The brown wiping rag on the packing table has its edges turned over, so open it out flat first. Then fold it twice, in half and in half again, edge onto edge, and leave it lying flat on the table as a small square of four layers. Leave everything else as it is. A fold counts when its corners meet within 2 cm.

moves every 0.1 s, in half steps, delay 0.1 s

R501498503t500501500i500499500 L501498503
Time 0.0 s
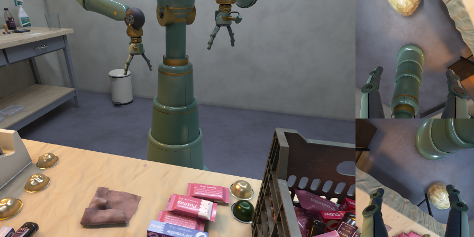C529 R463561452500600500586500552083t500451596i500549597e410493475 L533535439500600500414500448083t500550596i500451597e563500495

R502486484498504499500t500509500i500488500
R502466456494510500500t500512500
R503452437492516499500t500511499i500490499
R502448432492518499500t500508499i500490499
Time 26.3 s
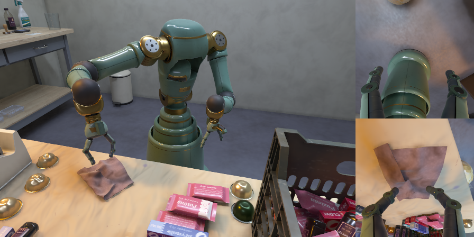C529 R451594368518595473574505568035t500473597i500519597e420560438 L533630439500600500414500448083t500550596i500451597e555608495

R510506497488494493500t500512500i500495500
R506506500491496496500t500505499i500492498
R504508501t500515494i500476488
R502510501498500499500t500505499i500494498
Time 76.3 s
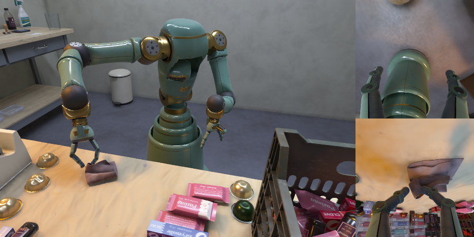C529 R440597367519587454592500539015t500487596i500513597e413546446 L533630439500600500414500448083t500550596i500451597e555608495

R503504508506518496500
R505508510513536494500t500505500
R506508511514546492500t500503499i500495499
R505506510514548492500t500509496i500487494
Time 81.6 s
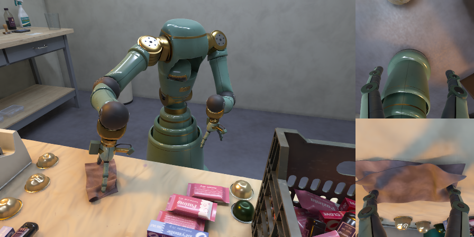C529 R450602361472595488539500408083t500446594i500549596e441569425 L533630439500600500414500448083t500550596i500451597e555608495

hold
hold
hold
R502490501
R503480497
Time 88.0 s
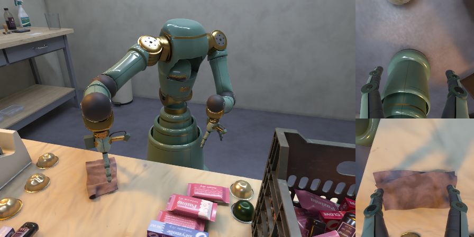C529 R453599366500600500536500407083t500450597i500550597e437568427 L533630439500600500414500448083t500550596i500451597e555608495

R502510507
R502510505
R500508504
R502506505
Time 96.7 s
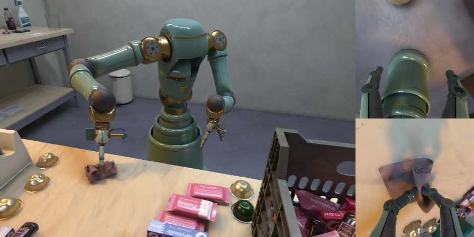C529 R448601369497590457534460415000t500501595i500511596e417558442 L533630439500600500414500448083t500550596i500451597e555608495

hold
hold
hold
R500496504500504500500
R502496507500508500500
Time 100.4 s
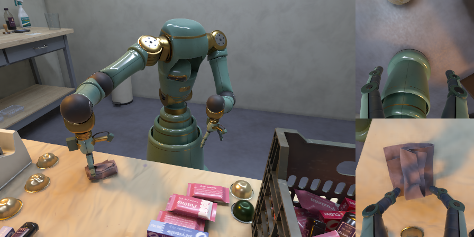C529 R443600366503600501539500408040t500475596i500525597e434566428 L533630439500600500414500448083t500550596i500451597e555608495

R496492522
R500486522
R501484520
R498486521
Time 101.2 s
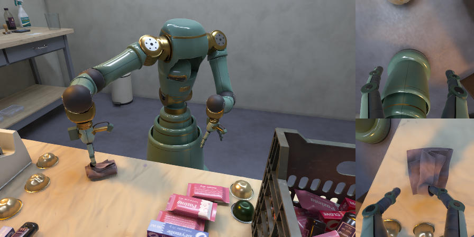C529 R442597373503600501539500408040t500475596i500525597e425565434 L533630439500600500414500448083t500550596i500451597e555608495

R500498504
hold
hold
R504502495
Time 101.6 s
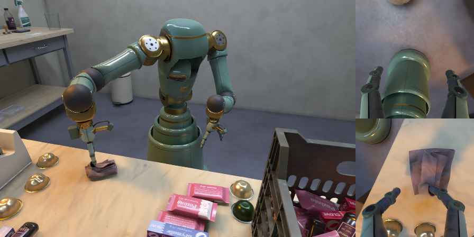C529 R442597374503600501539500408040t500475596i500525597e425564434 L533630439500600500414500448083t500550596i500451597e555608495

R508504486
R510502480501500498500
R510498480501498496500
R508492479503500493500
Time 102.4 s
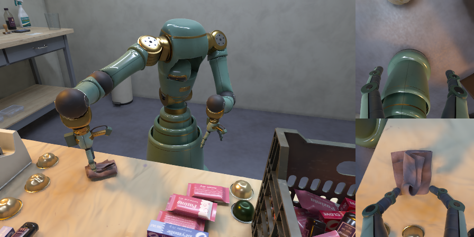C529 R444596366510599504539500408040t500475596i500525597e436564427 L533630439500600500414500448083t500550596i500451597e555608495

hold
R500498504500500500500
hold
R500498504500502500500t500505500i500495500
R497498507497514503500
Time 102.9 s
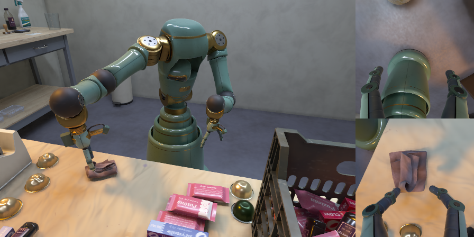C529 R444594365513599506539500408040t500475596i500525597e438563425 L533630439500600500414500448083t500550596i500451597e555608495

R495496513493526506500t500501500i500498500
R494496517493532508500t500506499i500490498
R494498515493532506500t500501500i500499500
R495498513492530505500t500507499i500490498
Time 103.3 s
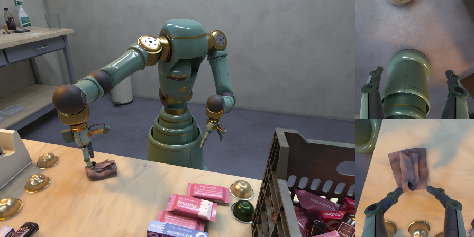C529 R443594366509600500524498403031t500479596i500521597e433564428 L533630439500600500414500448083t500550596i500451597e555608495

R495498513492526503500t500499501i500502501
R496500511495518502500
R497502507497510501500i500505501
R499510504499504502500
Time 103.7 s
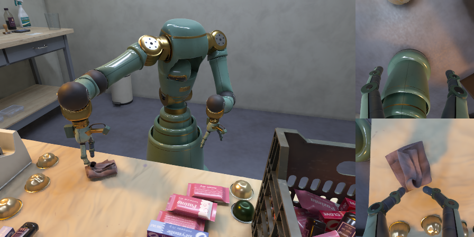C529 R442595368506600494506494400025t500481596i500517597e428565432 L533630439500600500414500448083t500550596i500451597e555608495

R499518502
R501520503500500500500
R500516504
R500514504
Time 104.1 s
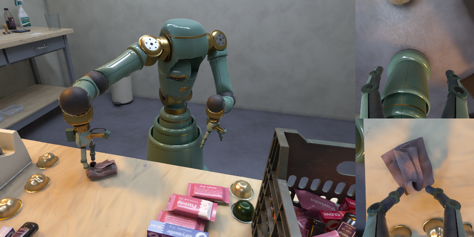C529 R442598368505600494504494400029t500480597i500520597e428566432 L533630439500600500414500448083t500550596i500451597e555608495

R500510504
R501504503
R501500503
hold
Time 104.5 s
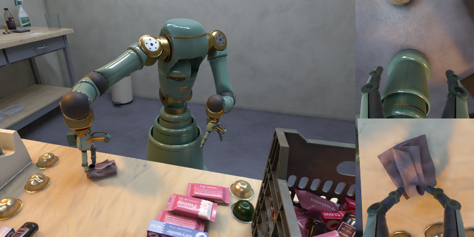C529 R442601368505600494504494400029t500480597i500520597e428567433 L533630439500600500414500448083t500550596i500451597e555608495

hold
R499480502
R499466502
R501468503500502500500
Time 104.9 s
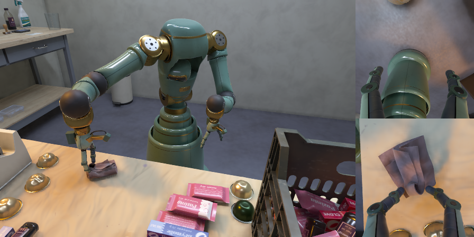C529 R442598368505600494504494400029t500480597i500520597e428567432 L533630439500600500414500448083t500550596i500451597e555608495

R502478501500504500500
R502486501502512501500
R502490501504522501500
R504492501507532503500
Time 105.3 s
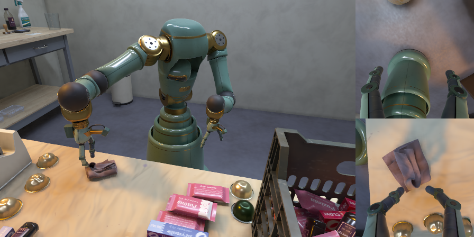C529 R442594368505600495498495400029t500480597i500520597e429566431 L533630439500600500414500448083t500550596i500451597e555608495

R504494501507542503500
R502494501509550504500
R501494503510556506500
R503496503510560508500
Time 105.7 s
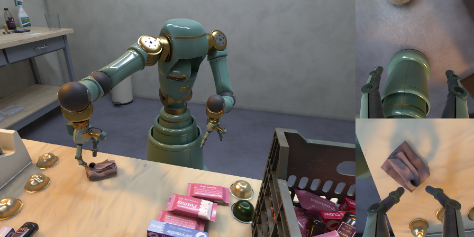C529 R442594367502600500466501406029t500480597i500520597e433565429 L533630439500600500414500448083t500550596i500451597e555608495

R503496503508562507500
R504496501508562507500
R504496501509560510500
R503498503508560512500
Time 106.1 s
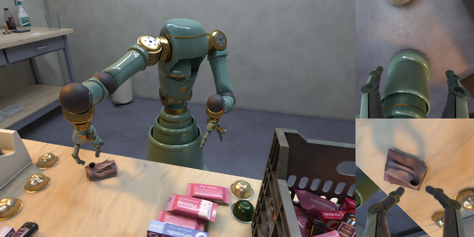C529 R442593367497600507428503431029t500480597i500520597e438565426 L533630439500600500414500448083t500550596i500451597e555608495

R502498505506556513500
R503498503503536508500
hold
hold
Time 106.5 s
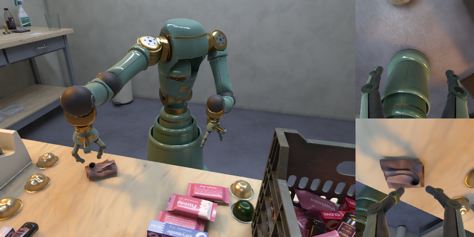C529 R443593367494599513409500458029t500480597i500520597e442564424 L533630439500600500414500448083t500550596i500451597e555608495

hold
R497510507505498504500
R496520509510496506500
R497522507509498504500
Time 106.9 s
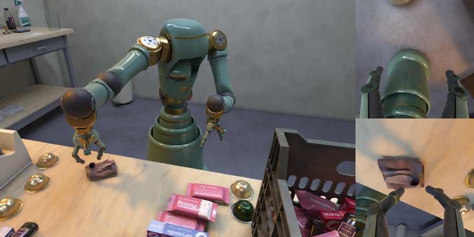C529 R442595367492598516410500457029t500480597i500520597e442564423 L533630439500600500414500448083t500550596i500451597e555608495

R500518506504498501500
R500514504
R500510504
hold
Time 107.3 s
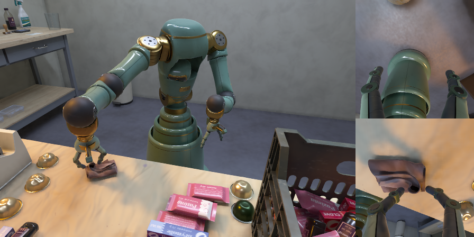C529 R442599368491598518410500456029t500480597i500520597e444565423 L533630439500600500414500448083t500550596i500451597e555608495

R500500504
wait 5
R502496505
hold
hold
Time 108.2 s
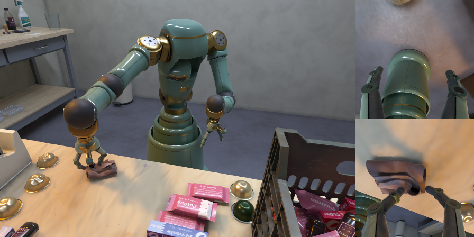C529 R442599368491598518410500456029t500480597i500520597e444565423 L533630439500600500414500448083t500550596i500451597e555608495

hold
Rt500506500i500495500
R501500503
Rt500506500i500494500
Rt500506500i500494500
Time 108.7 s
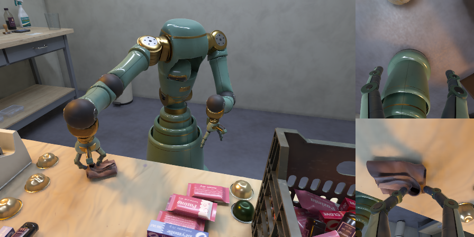C529 R442600368491598518410500456020t500485597i500516597e444565423 L533630439500600500414500448083t500550596i500451597e555608495

Rt500506500i500494500
Rt500506500i500494500
Rt500506500i500494500
Rt500506500i500494500
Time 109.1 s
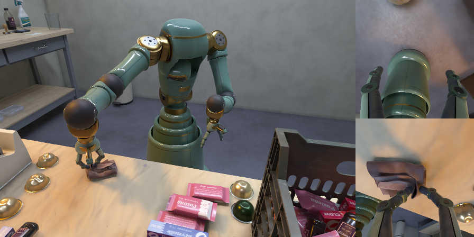C529 R442600368491598518410500456007t500492597i500510597e444565423 L533630439500600500414500448083t500550596i500451597e555608495

Rt500506500i500494500
Rt500506500i500494500
Rt500507499i500493499
Ri500491498
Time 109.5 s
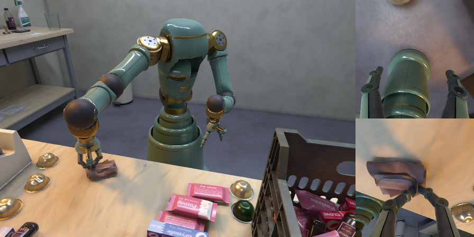C529 R442600368491598518410500456000t500496598i500508599e444565423 L533630439500600500414500448083t500550596i500451597e555608495

Rt500506497i500492497
R501496503496500499500t500515492i500480489
R501490503486500492500t500522486i500470480
R501486503476502489500t500525482i500467474e460512521
R501484503473502487500e453510527
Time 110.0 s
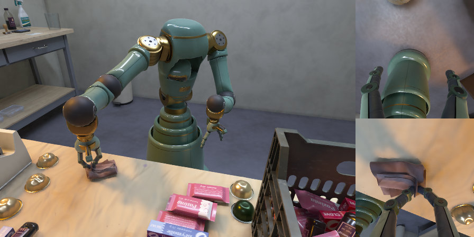C529 R442599367494599512410500456000t500496598i500507599e442566424 L533630439500600500414500448083t500550596i500451597e555608495

R500484504471500487500
R500484506472500485500
R499484508472500485500
R496486509471500487500
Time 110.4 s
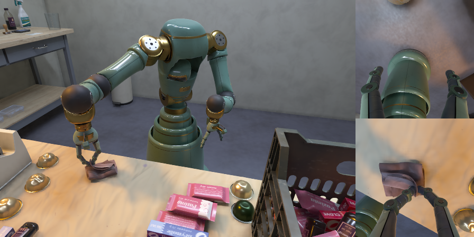C529 R443596367504599491410500456000t500497598i500507599e431569431 L533630439500600500414500448083t500550596i500451597e555608495

R496488511469500486500
R498490512472500485500
R498492512472500485500
R498496512473500485500
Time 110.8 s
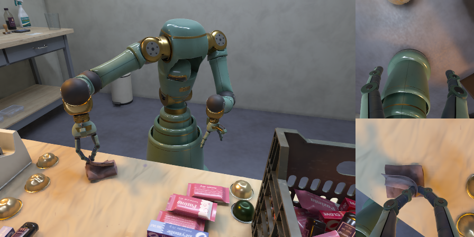C529 R442594368515594470410500456000t500497598i500507599e421568440 L533630439500600500414500448083t500550596i500451597e555608495

R495496513478500490500
R496496509487500495500
R498498506
hold
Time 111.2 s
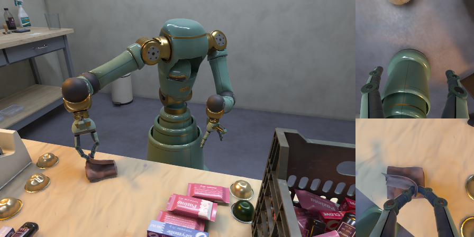C529 R442593370520588458410500456000t500497598i500507599e417572447 L533630439500600500414500448083t500550596i500451597e555608495

hold
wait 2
R500496504488500493500
R499494508475500488500
R496494509471500487500
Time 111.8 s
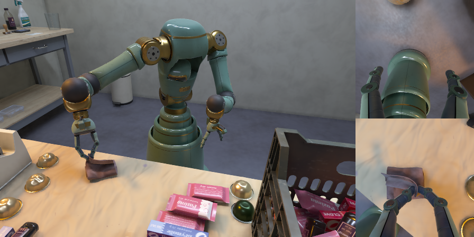C529 R441593370522586455410500456000t500497598i500507599e417574448 L533630439500600500414500448083t500550596i500451597e555608495

R496496509471500487500
R496498509471500487500
R496500509472500485500
R496500509471500487500
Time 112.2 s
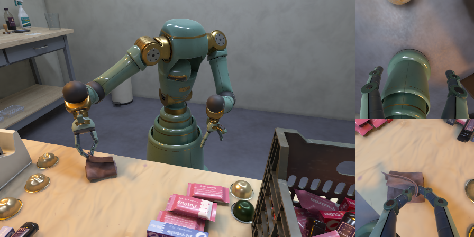C529 R441592371530572438410500456000t500497598i500507599e418585455 L533630439500600500414500448083t500550596i500451597e555608495

R498500510475500488500
R499500508484500492500
hold
hold
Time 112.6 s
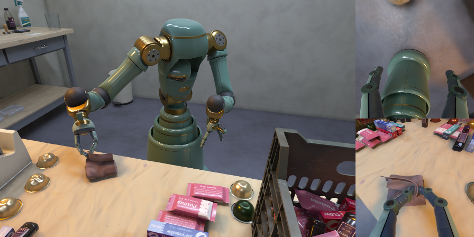C529 R440592372536558427410500456000t500497598i500507599e421593462 L533630439500600500414500448083t500550596i500451597e555608495

hold
hold
hold
R499498502
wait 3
R503494499498500499500
R504492495
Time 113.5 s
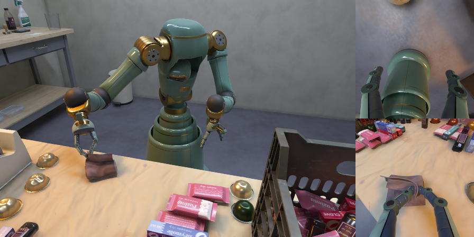C529 R440593372536557426410500456000t500497598i500507599e421593462 L533630439500600500414500448083t500550596i500451597e555608495

R505492493496500499500
R505492493
R507492494496500499500
R504492495
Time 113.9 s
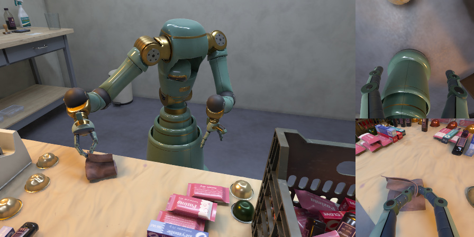C529 R441591370536556425410500456000t500497598i500507599e421593460 L533630439500600500414500448083t500550596i500451597e555608495

hold
R502496501
hold
hold
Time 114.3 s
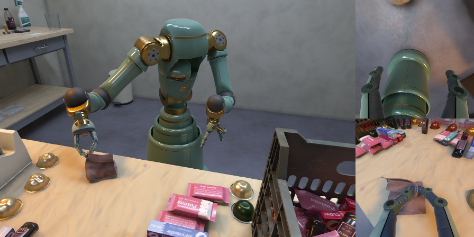C529 R441591369537555425410500456000t500497598i500507599e422592459 L533630439500600500414500448083t500550596i500451597e555608495

R499500502498490499500
R497502501496482499500
R496502500497478497500
R495502502497478497500
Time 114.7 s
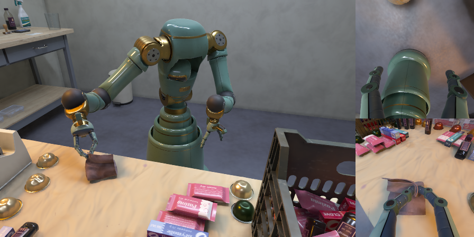C529 R441591369542554427413500450000t500497598i500507599e422592459 L533630439500600500414500448083t500550596i500451597e555608495

R497502503495478496500
R497502501493480495500
R497502501493480495500
R497504501493480497500
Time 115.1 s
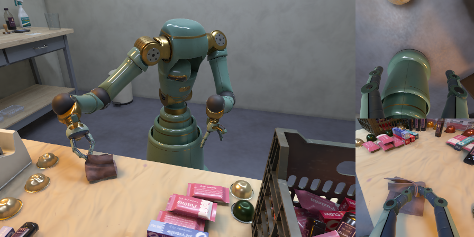C529 R441592369554550433422501437000t500497598i500507598e422591457 L533630439500600500414500448083t500550596i500451597e555608495

hold
R499498502498496499500
hold
hold
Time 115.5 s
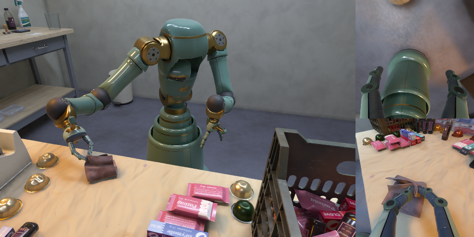C529 R440593369561547436428500431000t500497598i500507598e422591456 L533630439500600500414500448083t500550596i500451597e555608495

R499500508
R496502511
R495502513498498499500
R496502511
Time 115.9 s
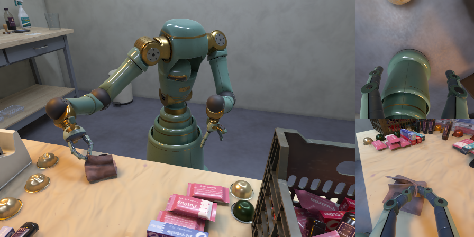C529 R440593370561547436428500431000t500497598i500507598e422591457 L533630439500600500414500448083t500550596i500451597e555608495

R496502511499498497500
R496502511
hold
R499498504
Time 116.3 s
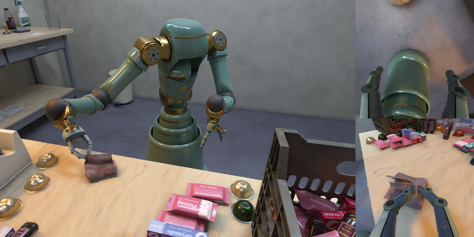C529 R439594371563545437429500430000t500497598i500507598e422593458 L533630439500600500414500448083t500550596i500451597e555608495

hold
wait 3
R500498504
R500500504t500520486i500472480
R500502504t500503495i500490493
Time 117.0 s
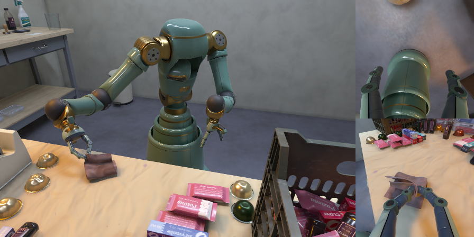C529 R438594372563545437429500429000t500497598i500507598e422593459 L533630439500600500414500448083t500550596i500451597e555608495

R498502506t500487498i500509498
R494500510501500503500t500483499i500514499
R492500514t500482500i500517500
R491498518505502504500t500492500i500510500
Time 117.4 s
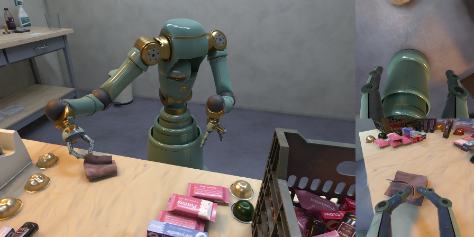C529 R438595373563546437429500429013t500487596i500511596e422593459 L533630439500600500414500448083t500550596i500451597e555608495

R488496521508504507500i500504500
R491486524512508513500t500501500
R495478524519514518500
R504470519526518523500
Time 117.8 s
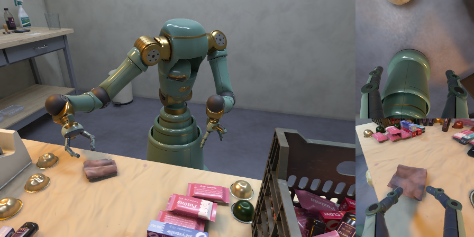C529 R435594376558553438427500432031t500479596i500521597e420592462 L533630439500600500414500448083t500550596i500451597e555608495

R511468511529520524500
R520470499534522524500
R524472492533522521500
R517482494520514514500
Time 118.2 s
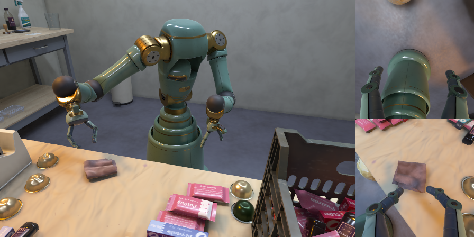C529 R437589378539574445418500443031t500479596i500521597e414583460 L533630439500600500414500448083t500550596i500451597e555608495

hold
R501496503
R501496503
R501500503502504501500e496492500
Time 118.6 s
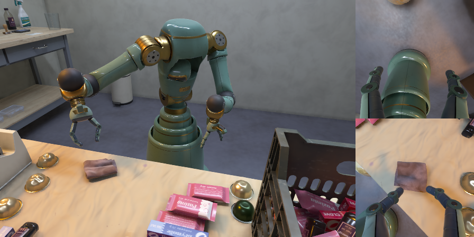C529 R439587377530581450414500448031t500479596i500521597e413577456 L533630439500600500414500448083t500550596i500451597e555608495

R499512508510522502500
R499524515519540505500
R498534516521550506500
R498536516519550507500
